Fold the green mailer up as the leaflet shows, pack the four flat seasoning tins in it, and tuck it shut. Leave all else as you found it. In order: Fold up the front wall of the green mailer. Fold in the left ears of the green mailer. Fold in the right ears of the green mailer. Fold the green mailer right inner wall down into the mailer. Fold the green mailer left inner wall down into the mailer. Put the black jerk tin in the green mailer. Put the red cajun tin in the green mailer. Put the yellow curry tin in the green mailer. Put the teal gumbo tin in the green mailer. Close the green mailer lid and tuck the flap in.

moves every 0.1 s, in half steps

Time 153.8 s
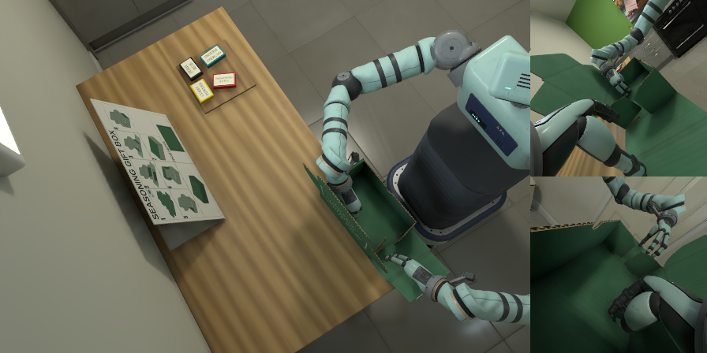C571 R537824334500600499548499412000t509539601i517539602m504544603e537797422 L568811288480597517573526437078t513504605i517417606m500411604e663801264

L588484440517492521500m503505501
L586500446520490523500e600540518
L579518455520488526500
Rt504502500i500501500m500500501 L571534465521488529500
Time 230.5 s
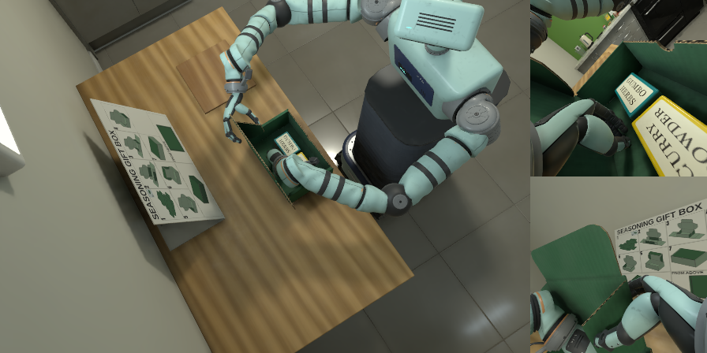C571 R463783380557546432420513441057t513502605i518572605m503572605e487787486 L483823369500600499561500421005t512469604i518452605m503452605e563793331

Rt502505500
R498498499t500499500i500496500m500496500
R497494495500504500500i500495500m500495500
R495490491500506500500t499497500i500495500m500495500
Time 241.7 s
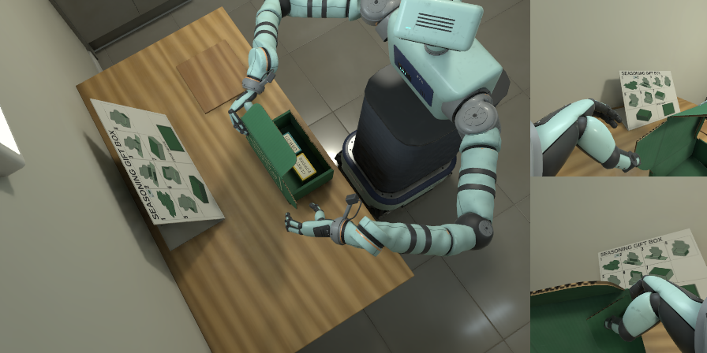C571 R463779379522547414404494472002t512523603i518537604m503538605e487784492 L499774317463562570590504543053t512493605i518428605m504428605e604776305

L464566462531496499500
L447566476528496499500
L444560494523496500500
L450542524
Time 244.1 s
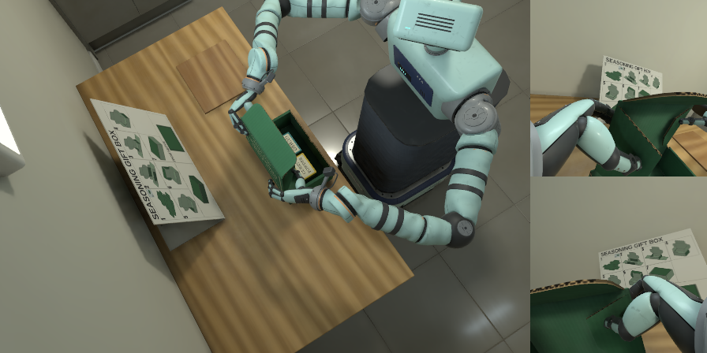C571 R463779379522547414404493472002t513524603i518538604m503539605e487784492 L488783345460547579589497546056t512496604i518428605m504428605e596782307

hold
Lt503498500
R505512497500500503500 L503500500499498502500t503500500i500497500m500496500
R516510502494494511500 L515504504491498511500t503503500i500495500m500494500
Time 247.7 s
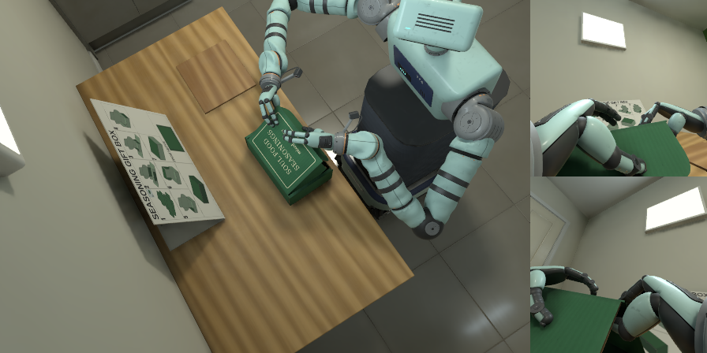C571 R483789390523542412451427452001t512523603i518536603m503538605e494799510 L497788381427546550567561542067t515502604i518423605m504423605e589816319

hold
Lt496495500
Lt495495500
R503500500 Lt495494500
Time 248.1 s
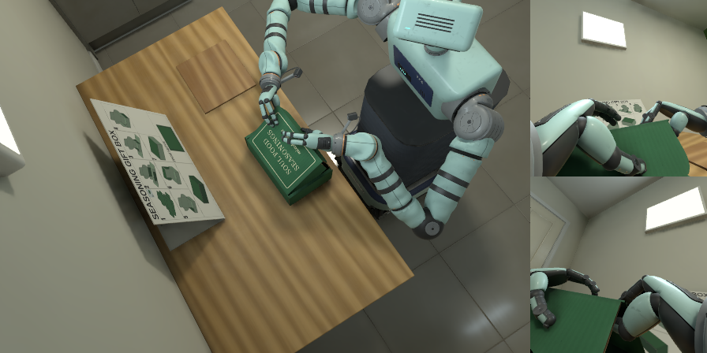C571 R483789390523542412451427452001t512523603i518536603m503538605e494799510 L496788380427546550567561542066t515502604i518423605m504423605e589816319

R504502501499500502500 L498502499498500503500t494494500
R508506503496500505500 L497506498496500505500t494493500
R509508505497498508500 L500510497494500508500
R511510506494498511500 L504512501493500512500
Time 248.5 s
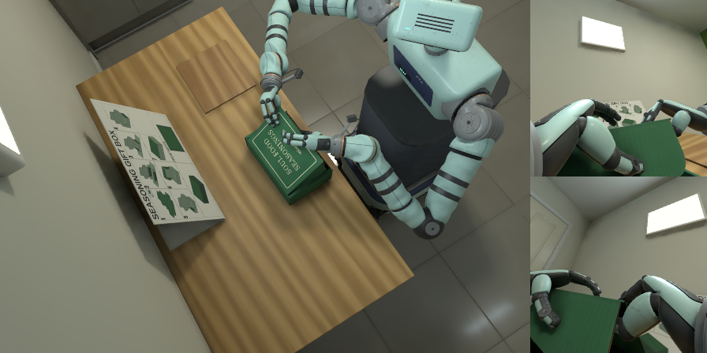C571 R483790390522540411455424454001t512523603i518536603m503538605e495801511 L496790380425544549564566540065t514500604i518423605m504423605e590818320

R512512504493500512500 L506512502492500514500t495493500
R512514504493500512500 L508514503489500514500t495493501e515522507
R512514504492500514500 L509514505490500515500t495493501e517522508
R511514506492500514500 L511514506492500514500
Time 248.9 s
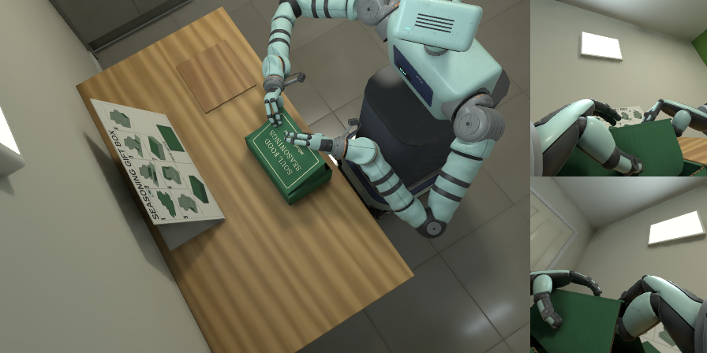C571 R485793391517537409463416460001t512523603i518536603m503538605e498809511 L497793381420539546557574535064t512499605i518423605m504423605e594823322

R509516505491500511500 L512514507492500514500t496493500
R508514503491500511500 L513508506493500512500
R506508502 L518494504499500502500
L520482498507498491500
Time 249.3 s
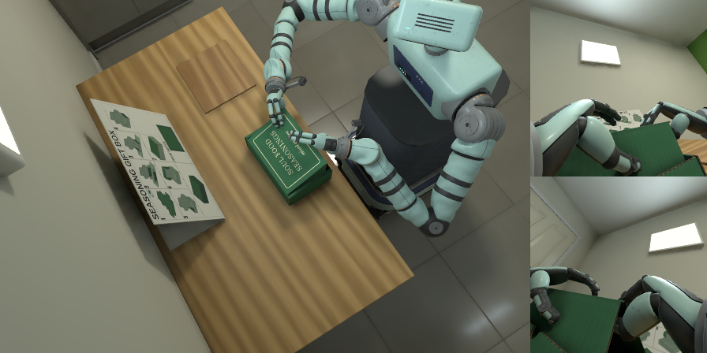C571 R486795392515533407468412464001t512523603i518536603m503538605e500814511 L501794382419538545554577534062t511497605i518423605m504423605e597827323

R502502501 L517484488513498480500t498495500
L515492478517498475500t499496500
L513496477518498474500t500499500
Rt506538479i496478485m502487491 L512496479518498471500t502502500e504460472
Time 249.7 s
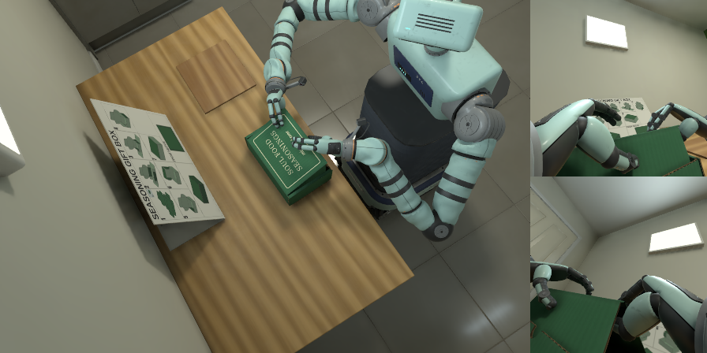C571 R486795392515533407468412464001t512523603i518536603m503538606e500814511 L503794378426547549567560544058t510493605i518423605m504423605e597822319

L512498479518498471500t503505500e504458472
L512500479518498474500e507464478
L511510486513498480500
L512516494507500488500
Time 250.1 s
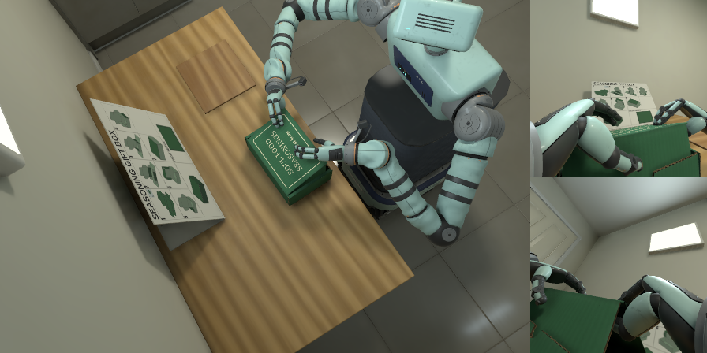C571 R486795392515533407468412464001t512523603i518536603m503538605e500814511 L506796374434553554575542551063t512498605i518423605m504423605e599815314

L508512499502500494500
hold
hold
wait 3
L500496503
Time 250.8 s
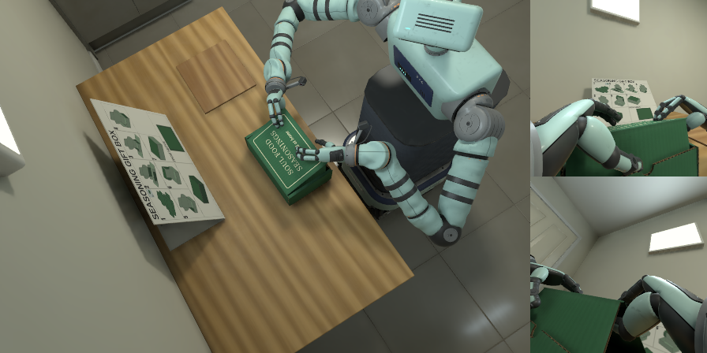C571 R486795392515533407468412464001t512523603i518536603m503538605e500814511 L506797374435554554576541551063t512498605i518423605m504423605e600815314

hold
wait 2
Rt503522493i498489494m501493496
Rt500501500i500499500m500499500
Rt500499500i500501500m500501500
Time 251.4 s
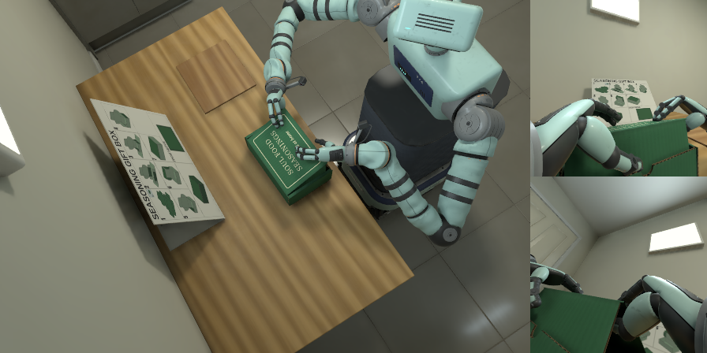C571 R486795392515533407468413464004t512521604i518538604m503539606e500814511 L506797374435554554576541551063t512498605i518423605m504423605e600815314

Rt500499500i500501501m501502500
Rt500499499i500502500m500502499 L502498501
R503498500t500498499i500502500m500503499
Rt501495500i500513501m500515501
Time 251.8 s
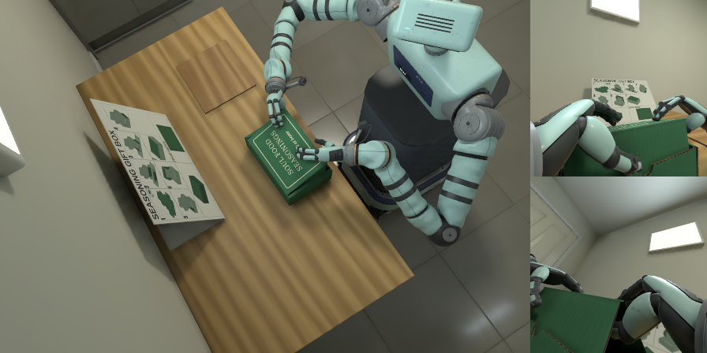C571 R486796392515533407468413463011t512517603i518540604m503542605e500814511 L506797374435554554576540551063t512498605i518423605m504423605e600815314

Rt501491500i500523500m501519500
Rt501492501i500525499
Ri499513499m500508499
Rt501498501i500502501
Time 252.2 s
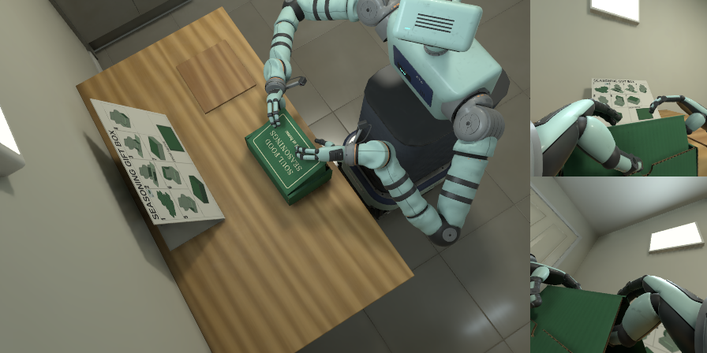C571 R486796392515533407468413463040t512508604i517563604m504560605e500814511 L506797374435554554576541551063t512498605i518423605m504422605e600815314

Rt501501500
Ri500497501
Rt501503500
Rt501504500i500499500 Lm499501501
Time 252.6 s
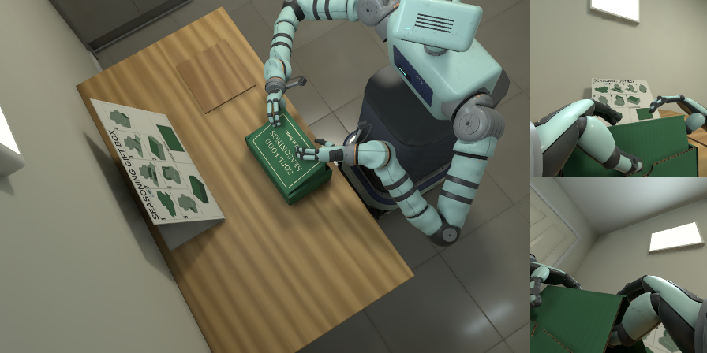C571 R486796392515533407468413463039t512509604i518560605m503560605e500814511 L506797374435554554576541551063t512498605i518423605m504422605e600815314

Rt501505500
hold
Rt501505500
hold
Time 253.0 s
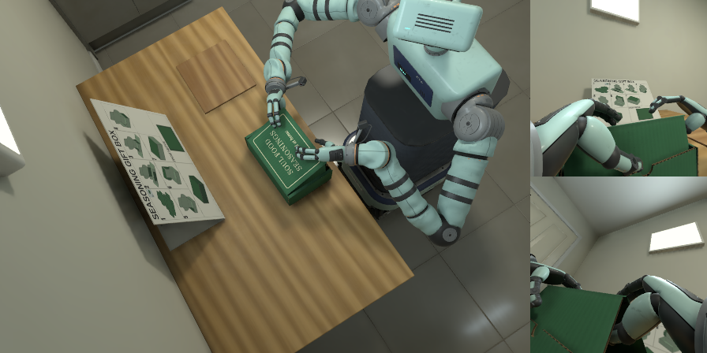C571 R486796392515533407468413463036t513511604i518560605m503560605e500814511 L506797374435554554576541551063t512498605i518423605m503422606e600815314

Rt501504500
Rt501504500
Lm500501499
hold
